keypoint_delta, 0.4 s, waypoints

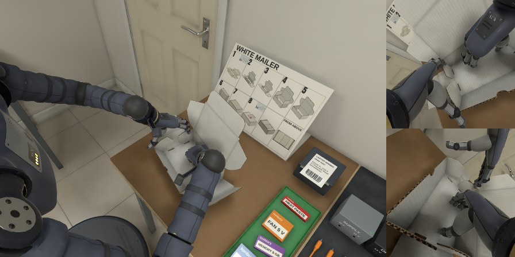R 22 750 478, 15 98 11, -50 -2 87, 70, tips 14 3 124, 20 88 125, 4 88 125, -13 90 121, -27 92 108. L -83 697 563, -6 100 -4, -84 -7 -53, 96, tips 15 33 110, 21 -126 110, 4 -127 111, -12 -127 108, -30 -121 88. Base. Camera 1569, 1 75 67, 100 -1 0

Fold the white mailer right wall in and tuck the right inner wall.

R504519498494502503498501495t501502501i500499501m500500500r500500500l500500500 L486522491532519523532481521t500500500i500499500m501503502r500500500l500499499 B500500500
